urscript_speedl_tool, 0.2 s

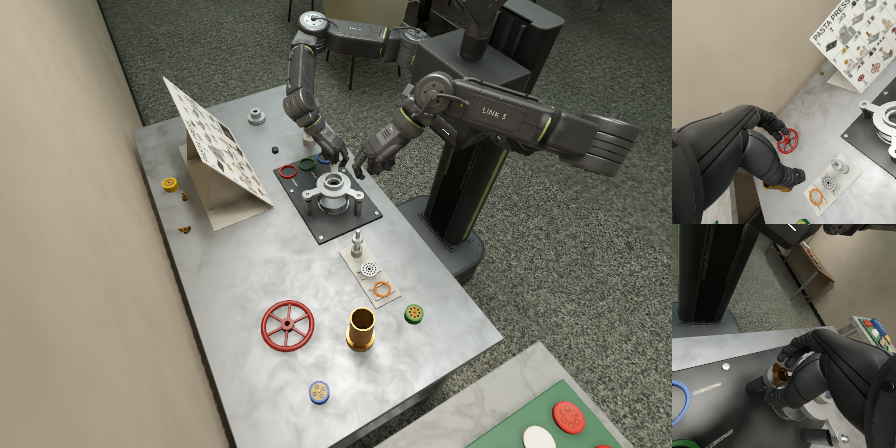R -7 804 848, 1 100 0, 90 0 -44, 39, tips 13 13 104, 20 65 106, 5 66 105, -8 34 55, -18 33 50. L 83 579 580, 0 100 0, 95 0 31, 50, tips 13 -8 105, 20 -71 105, 5 -71 105, -8 -34 56, -18 -33 51. Base. Camera 916, 0 80 60, 100 0 0

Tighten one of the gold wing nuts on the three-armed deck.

speedl(in_tool([0.000, 0.000, 0.000, 0.00, 0.00, 0.00]), a=5) # right
rq_move(155) # right
set_thumb([-0.005, 0.008, 0.000]) # right
set_index([0.000, -0.020, 0.000]) # right
set_middle([0.001, -0.016, 0.000]) # right
set_ring([0.000, 0.000, 0.000]) # right
set_little([0.000, 0.000, 0.000]) # right
speedl(in_tool([0.000, 0.000, 0.000, 0.00, 0.00, 0.00]), a=5) # left
rq_move(97) # left
set_thumb([0.000, 0.000, 0.000]) # left
set_index([0.000, 0.000, 0.000]) # left
set_middle([0.000, 0.000, 0.000]) # left
set_ring([0.000, 0.000, 0.000]) # left
set_little([0.000, 0.000, 0.000]) # left
set_base([0.000, 0.000, 0.00])
